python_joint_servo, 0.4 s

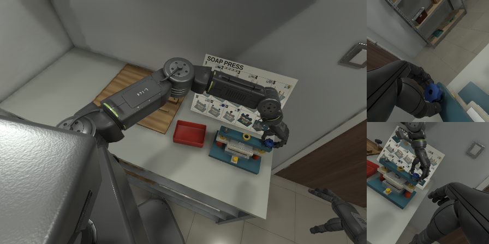R joints 62 54 -47 98 95 -68 -4, 542 -188 251, -10 26 -96, 72 68 12, 81, tips 13 -10 103, 18 89 104, 3 90 105, -11 90 102, -24 88 86. L joints 93 21 -102 65 107 -47 -18, 645 37 174, 0 3 -100, -56 83 3, 32, tips 12 -17 105, 21 -62 106, 6 -61 106, -8 -33 51, -18 -33 46. Torso joints 788. Base. Camera 187 -57 753, 29 47 -83, 88 -47 4
right.servo_j([1.078, 0.943, -0.826, 1.715, 1.650, -1.195, -0.072])
right.gripper.move(0.081)
right.move_thumb(0.013, -0.010, 0.103)
right.move_index(0.018, 0.089, 0.104)
right.move_middle(0.003, 0.090, 0.105)
right.move_ring(-0.011, 0.090, 0.102)
right.move_little(-0.024, 0.088, 0.086)
left.servo_j([1.621, 0.366, -1.782, 1.127, 1.864, -0.813, -0.317])
left.gripper.move(0.032)
left.move_thumb(0.012, -0.017, 0.105)
left.move_index(0.021, -0.062, 0.106)
left.move_middle(0.006, -0.061, 0.106)
left.move_ring(-0.008, -0.033, 0.051)
left.move_little(-0.018, -0.033, 0.046)
torso.move(0.788)
base.move(0.000, 0.000, 0.000)

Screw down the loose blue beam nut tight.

right.servo_j([1.079, 0.942, -0.827, 1.712, 1.650, -1.196, -0.072])
left.servo_j([1.865, 0.227, -2.156, 1.363, 1.303, -0.868, 1.323])
left.gripper.move(0.045)
left.move_thumb(0.012, -0.011, 0.105)
left.move_index(0.020, -0.068, 0.106)
left.move_middle(0.006, -0.067, 0.106)
left.move_ring(-0.008, -0.033, 0.053)
left.move_little(-0.018, -0.033, 0.047)
